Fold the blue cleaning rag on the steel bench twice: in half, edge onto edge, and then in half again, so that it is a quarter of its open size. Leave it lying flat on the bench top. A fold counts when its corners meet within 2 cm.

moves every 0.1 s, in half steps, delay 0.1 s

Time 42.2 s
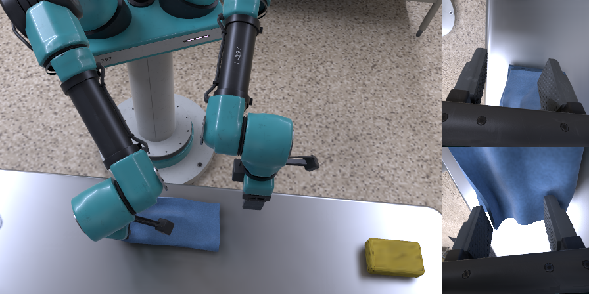C558 R465720340502593537494537407059 L531706348500600500494500400059

R498514500484500502496
R500516502473500502500
R500514500469500502496
R500512500469500502500
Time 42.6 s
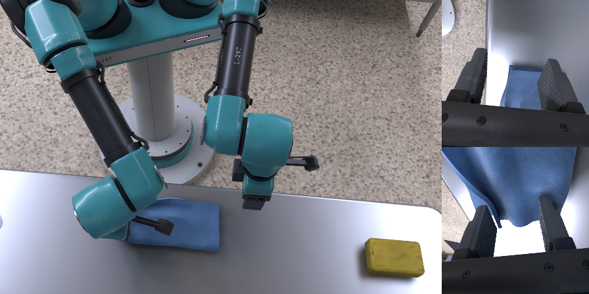C558 R465721339502596528494528404050 L531706348500600500494500400059

R500510502475500502496
R501508504484500502500
R501504506490500501507
R501504508492500499500
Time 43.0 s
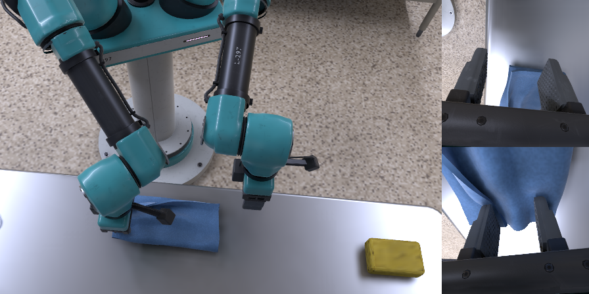C558 R465723339500599510494510401041 L531706348499600500494500400059

R501504508494500499514
R499504508496500501500
R499504508496500501507
R501504508
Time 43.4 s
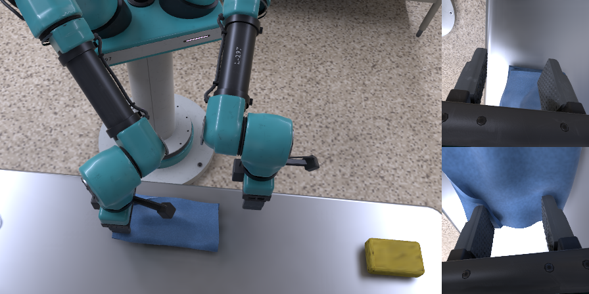C558 R465723340500600506494506400056 L531706348499600500494500400059

R501502508498500500500
hold
hold
hold
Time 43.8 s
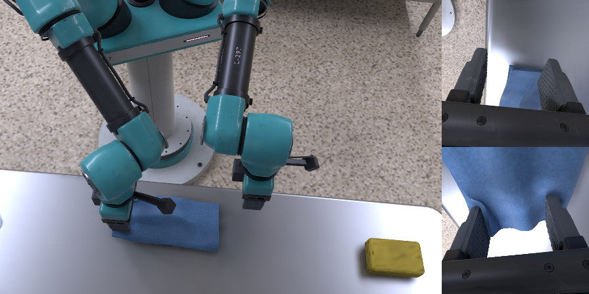C558 R465723342500600504494504400063 L531706348500600500494500400059

hold
R498498500488500500500
R496494499475500502500
R496490501469500504500
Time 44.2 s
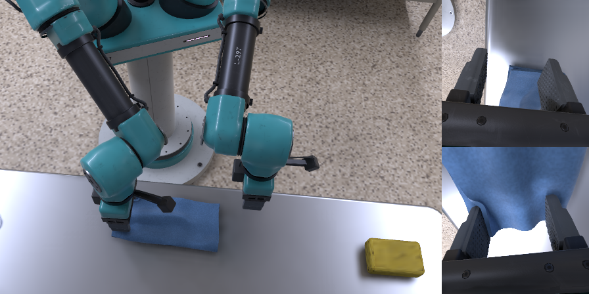C558 R464723342500600498494497400063 L531706348500600500494500400059

R498488502465500503500
R500486502462500500500
R502488502464500501500
R501490504465500501500
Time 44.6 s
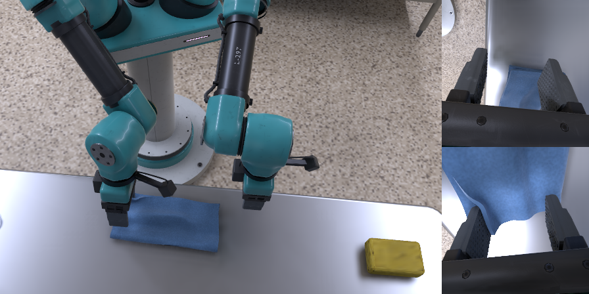C558 R464720342497596472494472404063 L531706348499600500494500400059

R501490504467500501496
R503494507478498501500
R503500508490498499496
R501506508496500499496
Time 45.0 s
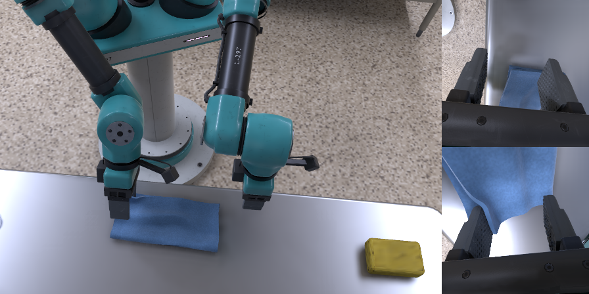C558 R465718344497589454495454412058 L531706348499600500494500400059

R499506508
R499506508500500500496
R499506508
R501508510500500500496
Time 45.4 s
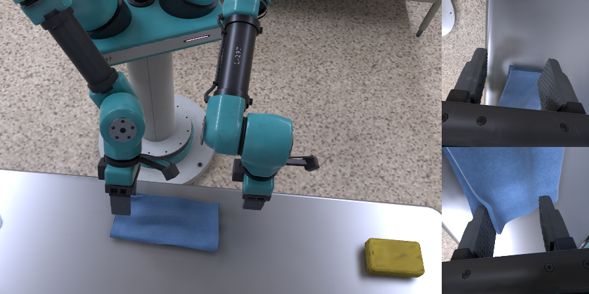C558 R465720345497588453495453412051 L531706348500600500494500400059

R501506510
R501506508500500500496
R501508508
R501506508502500500496
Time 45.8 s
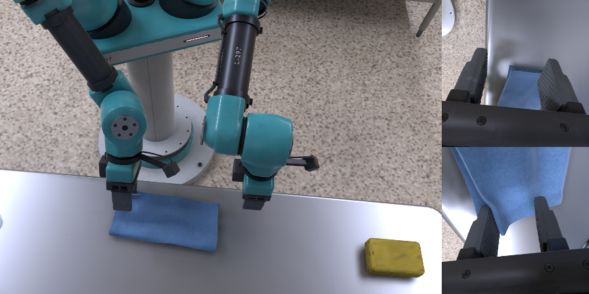C558 R465721347497588453495453412042 L531706348500600500494500400059

R501508508
R499508506500500500496
R499508506
R499508504500500500496
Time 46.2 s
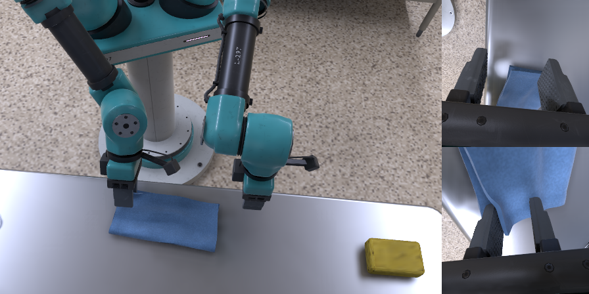C558 R465721349497588453494453412033 L531706348500600500494500400059

hold
R500504500500500500496
hold
R500504498500500500496
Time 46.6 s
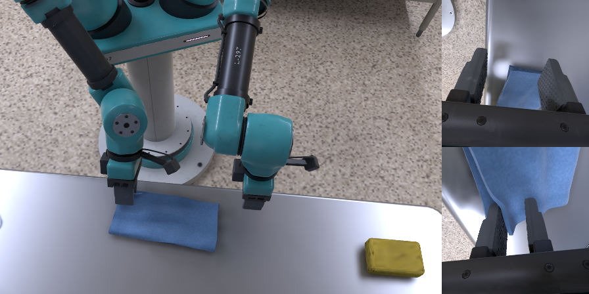C558 R465722350497588453494453412024 L531706348500600500494500400059

hold
R500502498500500500496
hold
R500500500500500500496
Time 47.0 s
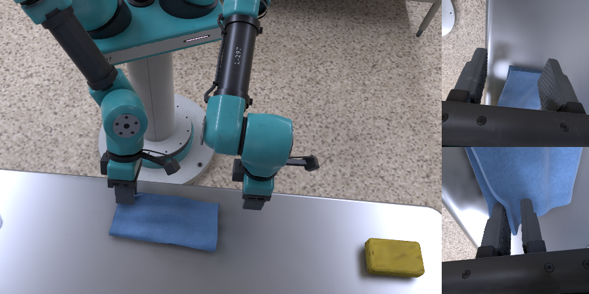C558 R465722349497589454494453412016 L531706348500600500494500400059

hold
R500500500500500500497
hold
R500500498500500500497
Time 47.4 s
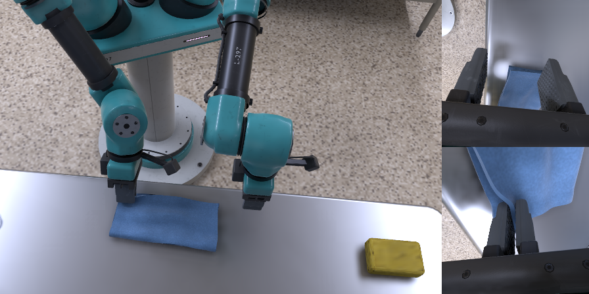C558 R465722349497589454494454412007 L531706348500600500494500400059

R500498500
R498490500
R498482500
R498476502
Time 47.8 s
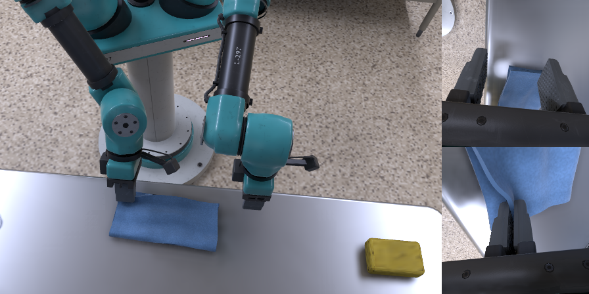C558 R465721349497589454494454412003 L531706348500600500494500400059

R499476506500500500505
R501480510
R502488512
R500498512
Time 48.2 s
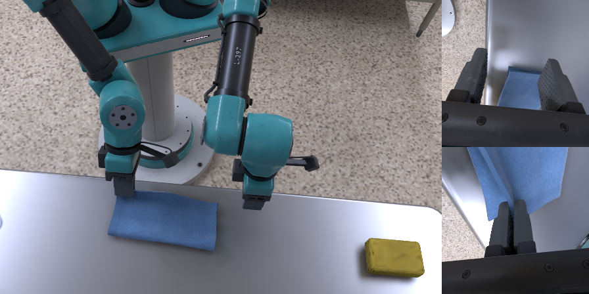C558 R465716351497589454494454412004 L531706348500600500494500400059

R501506510
R499516506
R499522504
R498524500
